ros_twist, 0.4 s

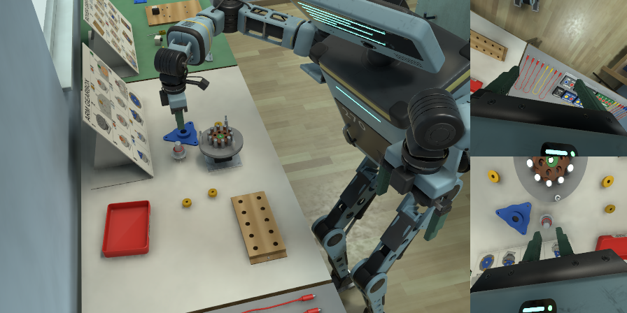R 504 -371 972, 0 0 -100, 27 96 0, 30. L 367 361 1221, 0 0 -100, 0 100 0, 110. Base. Camera 885 712 1894, -33 -64 -69, -87 49 -4

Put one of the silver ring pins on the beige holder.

right_twist: {linear: {x: -0.151, y: 0.158, z: 0.012}, angular: {x: 0.00, y: 0.00, z: 0.00}}
right_gripper: {position: 0.030}
left_twist: {linear: {x: 0.000, y: 0.000, z: 0.000}, angular: {x: 0.00, y: 0.00, z: 0.00}}
left_gripper: {position: 0.110}
cmd_vel: {linear: {x: 0.000, y: 0.000}, angular: {z: 0.000}}
